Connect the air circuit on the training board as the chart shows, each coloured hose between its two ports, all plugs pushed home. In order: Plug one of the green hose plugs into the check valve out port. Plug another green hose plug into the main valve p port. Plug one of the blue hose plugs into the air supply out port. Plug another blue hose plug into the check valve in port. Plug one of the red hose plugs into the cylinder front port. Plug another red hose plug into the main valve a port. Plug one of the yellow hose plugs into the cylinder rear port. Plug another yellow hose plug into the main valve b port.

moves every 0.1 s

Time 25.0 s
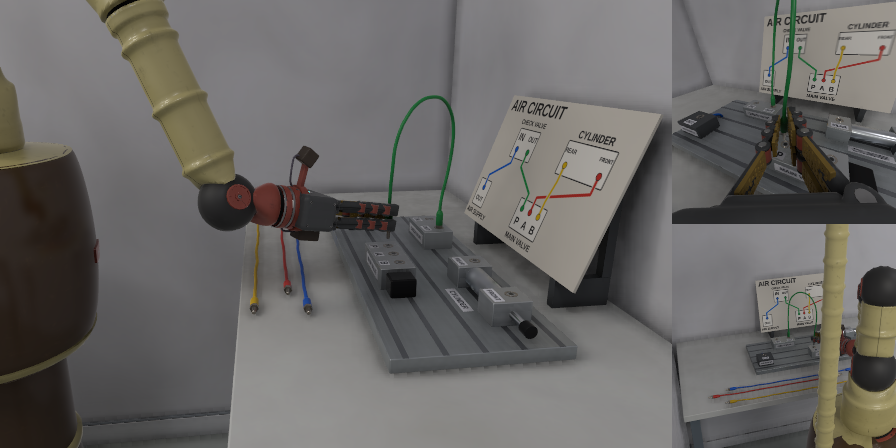C517 R523567465585522548550497413011e411463448

hold
hold
hold
R498501499
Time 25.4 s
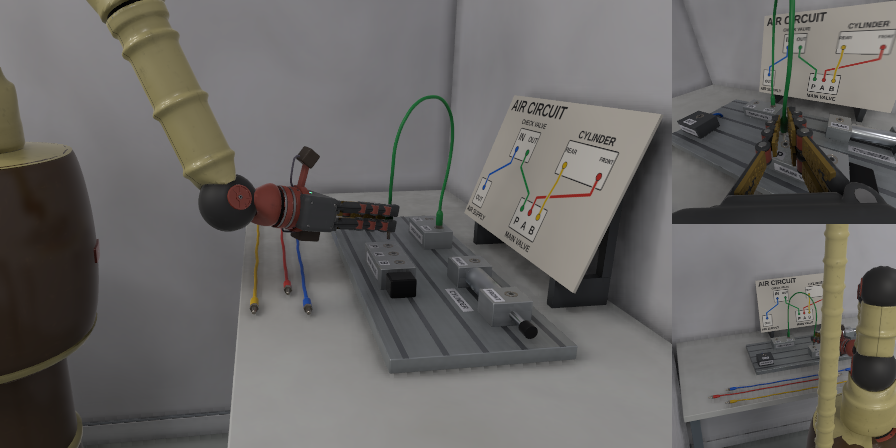C517 R523567465585522548550497413011e411463448

R497505498e507505497
R498506498
R499505499
R499505500
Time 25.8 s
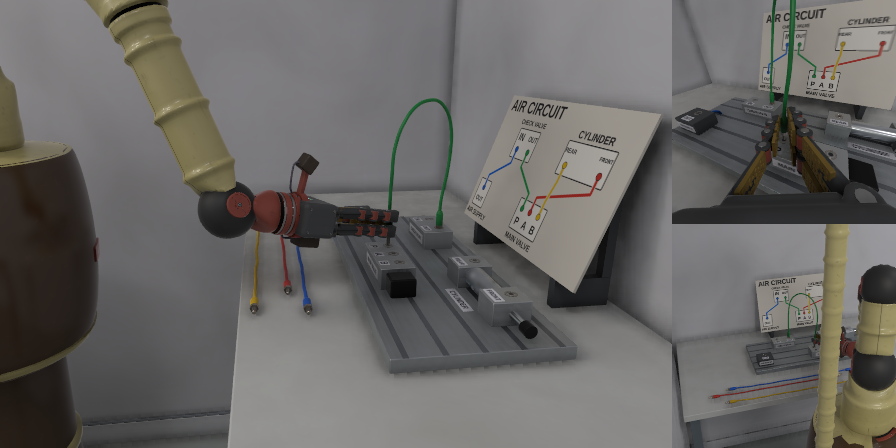C517 R523570464585522548550497414011e413465447

R498505501
R498506501
R498507500
R498505500
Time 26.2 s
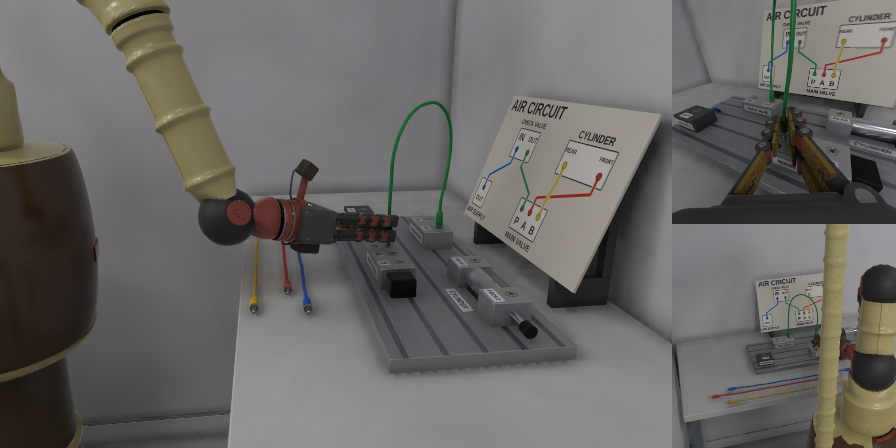C517 R523572464585521549550497414011e414467447

R498502500
hold
hold
R498503500
R498504500
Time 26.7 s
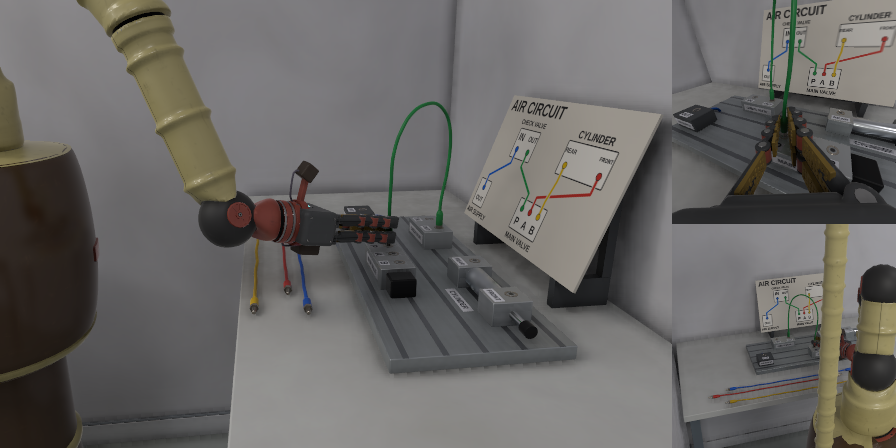C517 R523572464585521549550497414011e414467447

R498507500
R498509500
R498511500
R499511501
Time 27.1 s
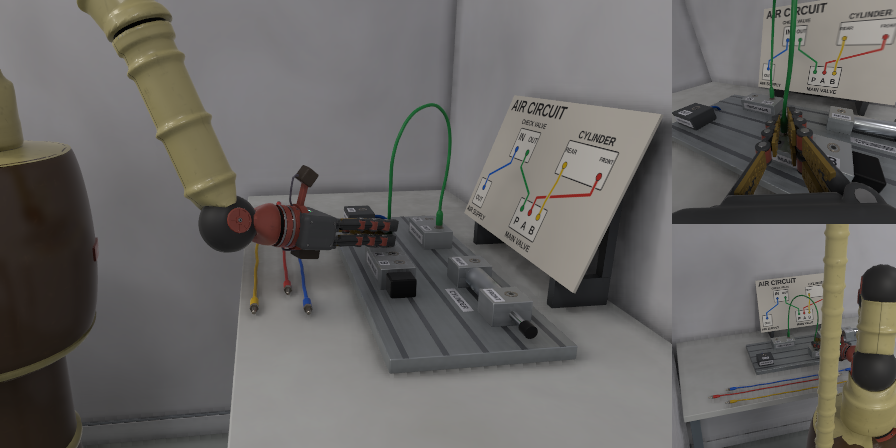C517 R523574464585520549550497414011e415469446

R498509500
hold
R497509500
hold
R498506500
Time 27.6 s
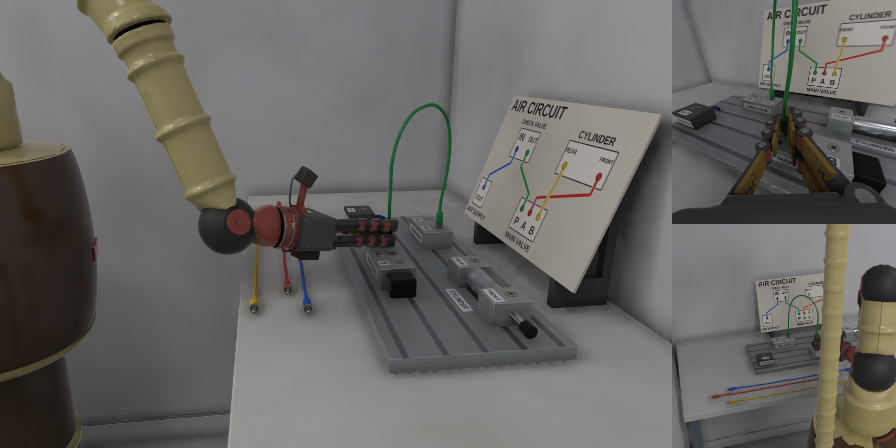C517 R523574464585519549550497414011e415470446

R499502501
R499500501
R498499501
R498499500
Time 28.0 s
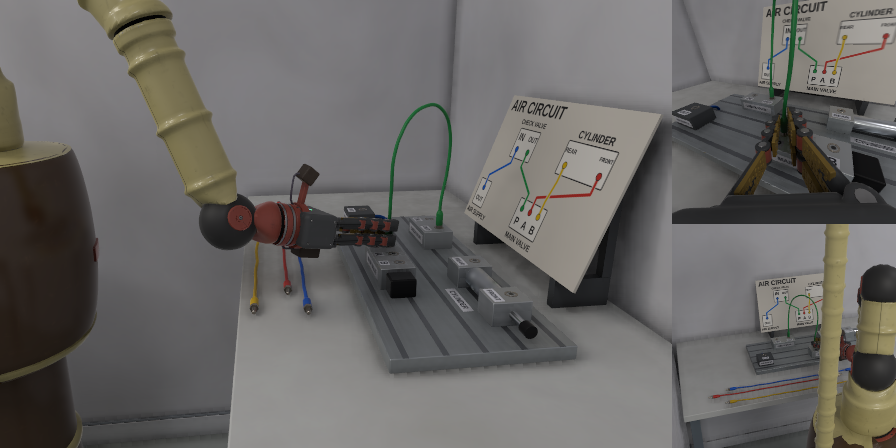C517 R523574464585521548550497414011e415468447

hold
hold
R498499500500500500515
R498499500500500500512
hold
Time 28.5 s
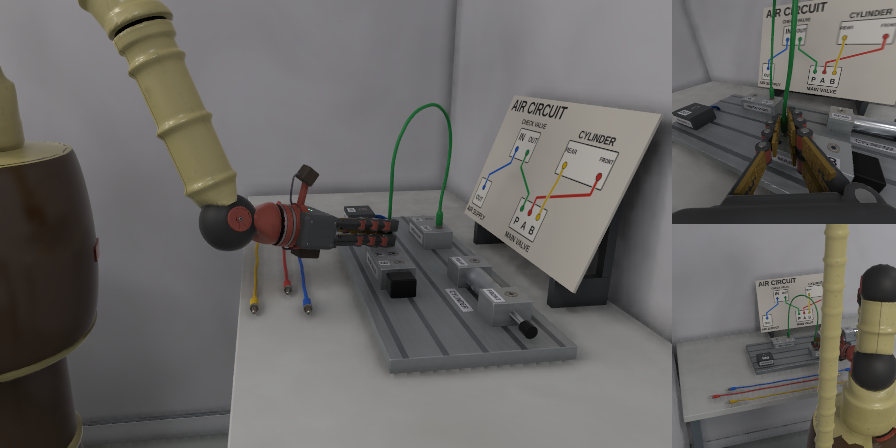C517 R523574464585521549550497414011e415468446

hold
hold
hold
hold
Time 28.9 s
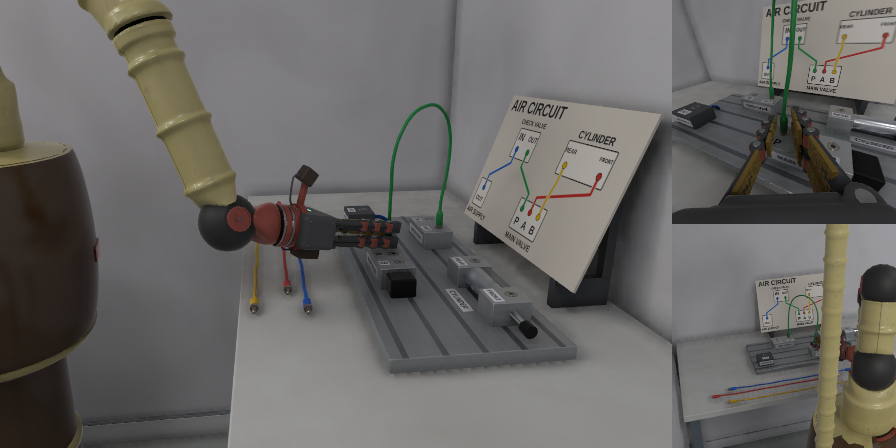C517 R523574464585521548550497414024e415468446

hold
R493495501
R482491500
R471485507499499500500
R464479520497498500500
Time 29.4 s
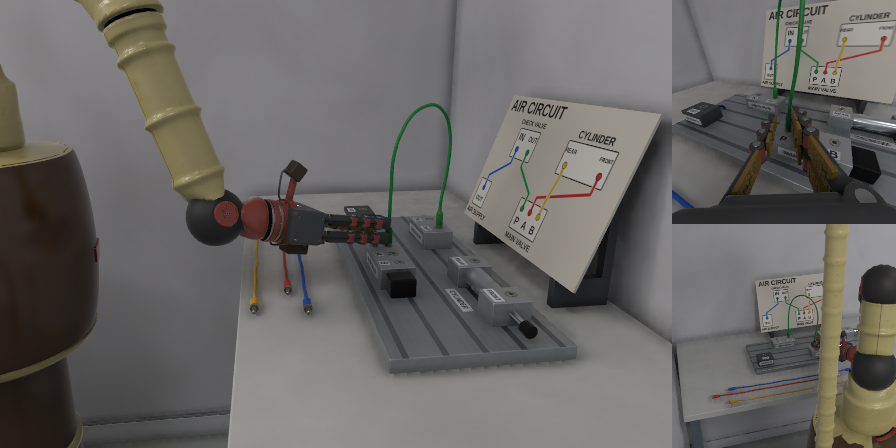C517 R517571465585522549550497414024e411464447

R467475529491493498500
R476478530483484496500
R484481526477477494500
R488483523475474492500
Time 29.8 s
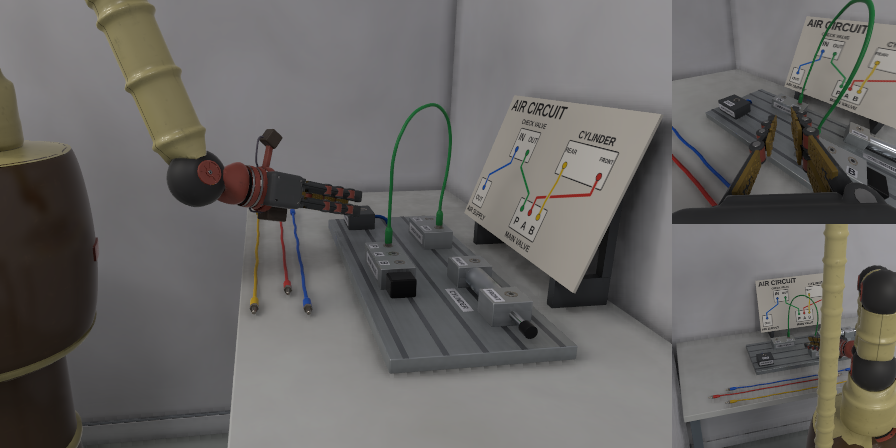C517 R506563476577529557564478426024e405451451

R486484524475473492500
R486483526476473491500
R485482529477472490500
R485483531478471490500
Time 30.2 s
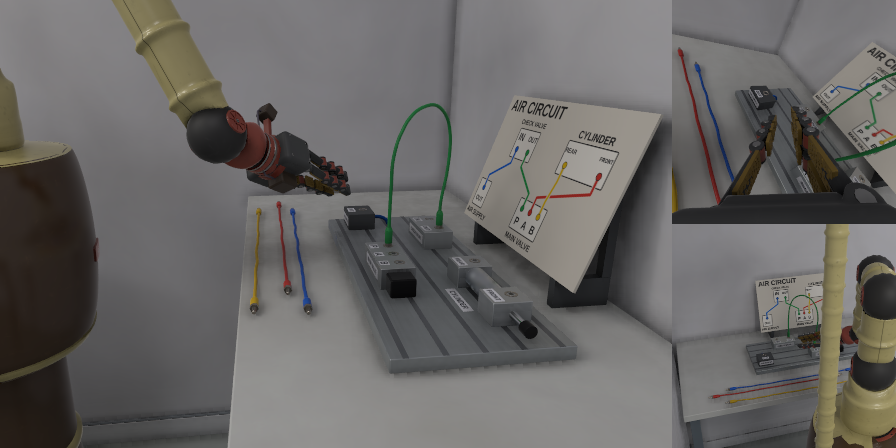C517 R501557486558543570579450465024e402443454

R486484532479470489500
R486485532480469489500
R486486532481468488500
R487487531482468488500
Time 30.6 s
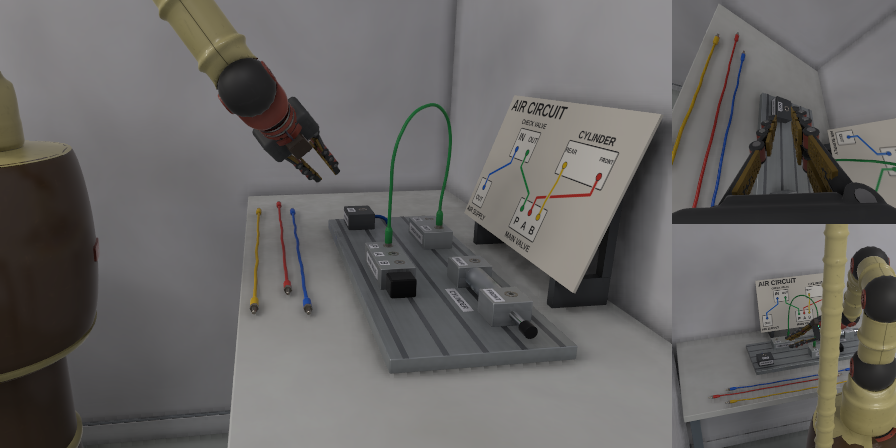C517 R497552498538555575577436508024e401436459

R488489532483467487500
R489490532484466486500
R489493532485465486500
R490493532485465485500
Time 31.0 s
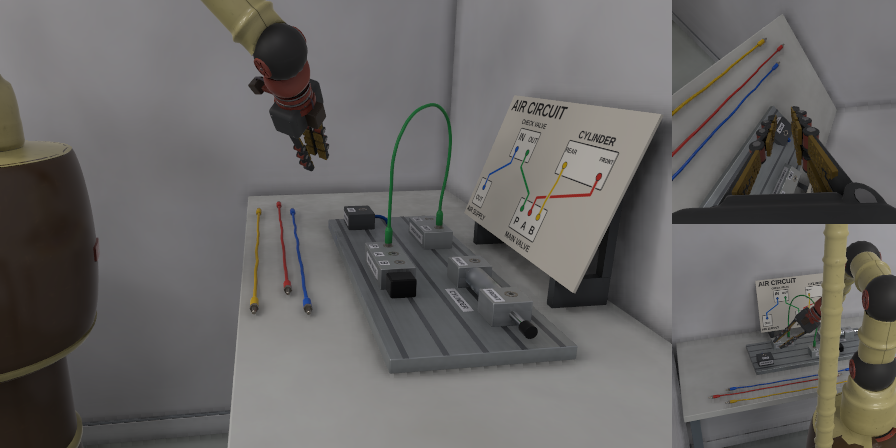C517 R492549512513569571545432558024e403432466

R490495533486465485500
R490495534487464485500
R489498535488463484500
R489500536489463484500
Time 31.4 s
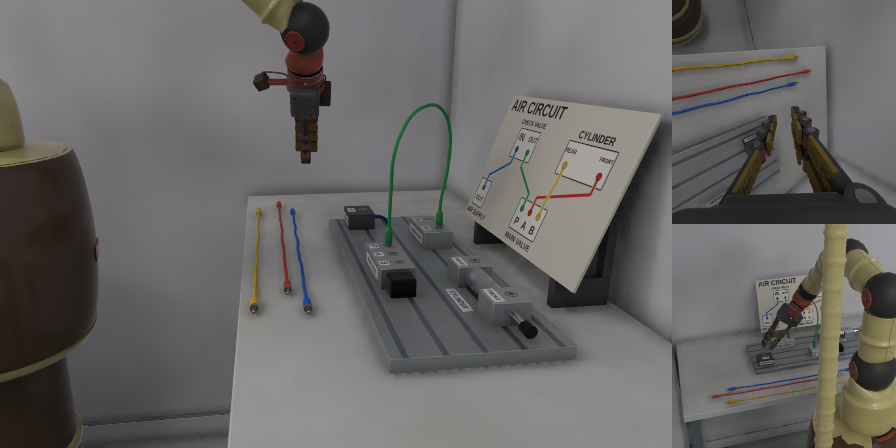C517 R488548526496581558495441581024e405431474

R489503535490462484500
R489504534490462484500
R489506533491461483500
R489509533492460483500
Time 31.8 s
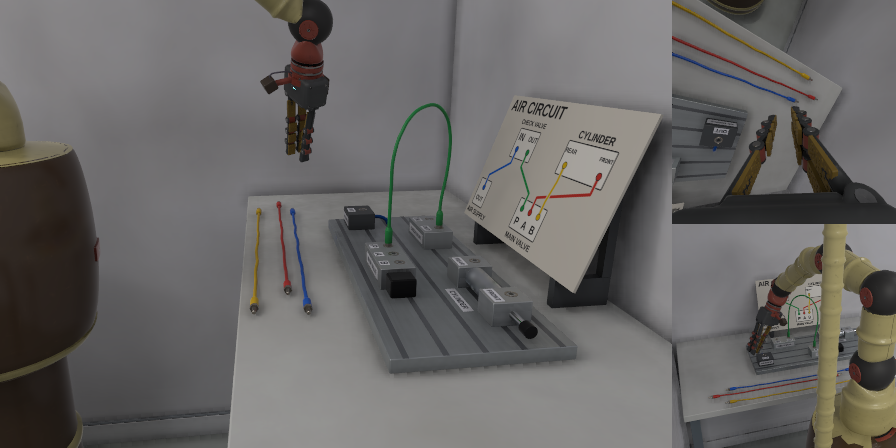C517 R484550541488591541441460571024e406432484

R489513530492460484500
R491514526492460484500
R492516521492459484500
R493518518492458484500
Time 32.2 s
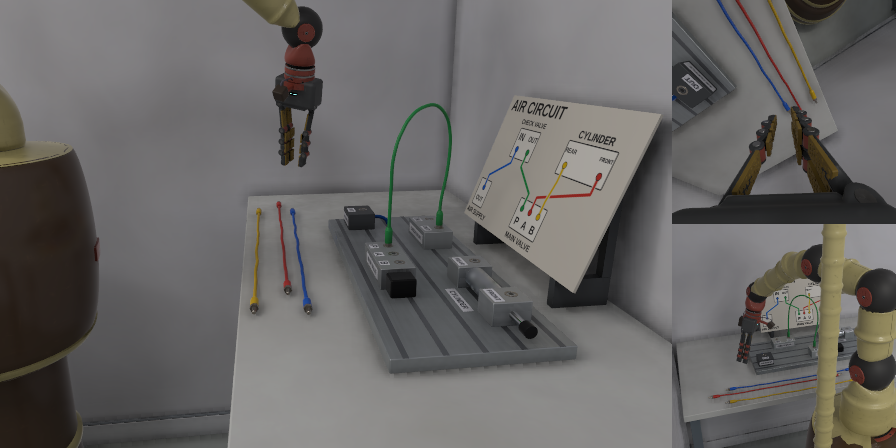C517 R480557552491597523406484529024e406435494

R494526517493465487500
R494537517496477491500
R495542515498488495500
R496536510
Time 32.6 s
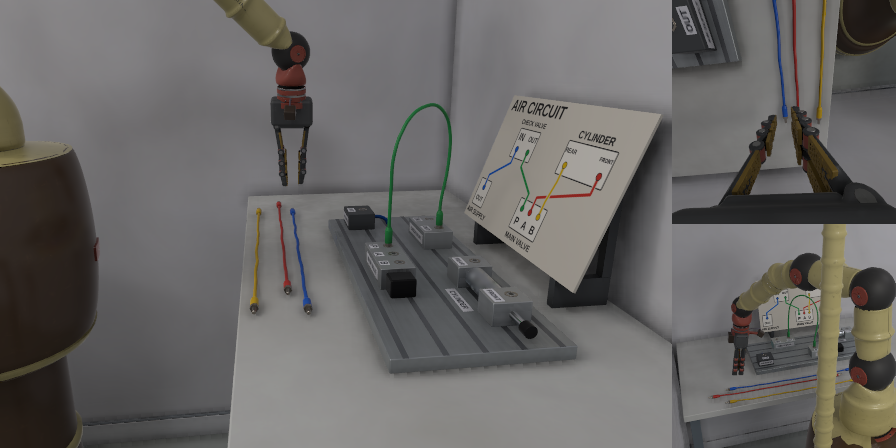C517 R478571559497599513400498493024e407442502

R499522505
R499508501
Re515489510
hold
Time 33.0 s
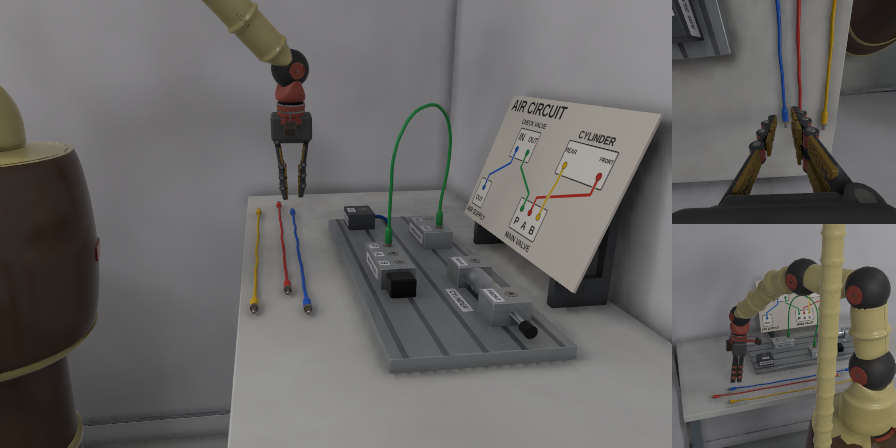C517 R478577561497599513400498492024e409445504

Re515488510
hold
hold
R500498498
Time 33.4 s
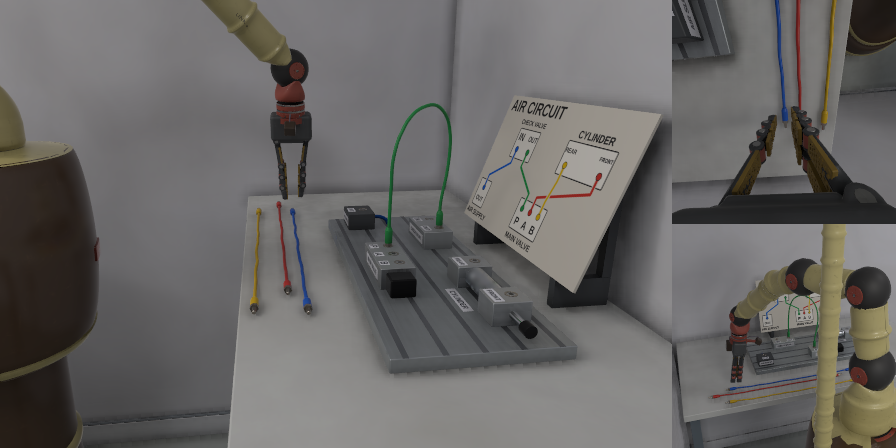C517 R478577561498599513400499492024e409445504

R500498497
hold
Re515488510
hold
Re515488510
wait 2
